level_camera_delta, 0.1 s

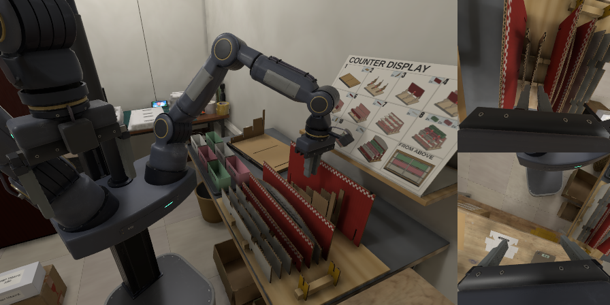R -215 207 287, 0 100 0, 67 0 74, 110. L 238 401 604, -1 100 2, -88 0 -47, 15. Base. Camera 585, -2 47 88, 100 4 0

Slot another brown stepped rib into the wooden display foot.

R500500500 L511510466498512499500 B500500500
